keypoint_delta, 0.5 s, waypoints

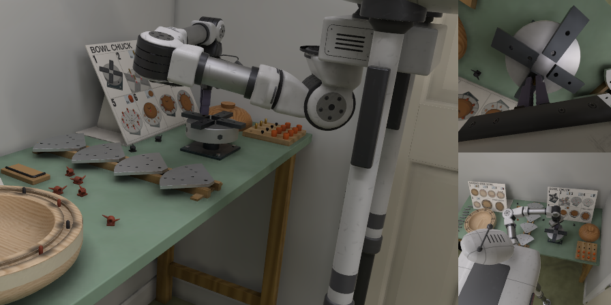R -42 354 1404, -1 100 0, 31 0 -95, 7. Base. Camera 468, 3 32 95, 100 -8 0

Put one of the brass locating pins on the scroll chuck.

R501502501493500514503500482 B499500500
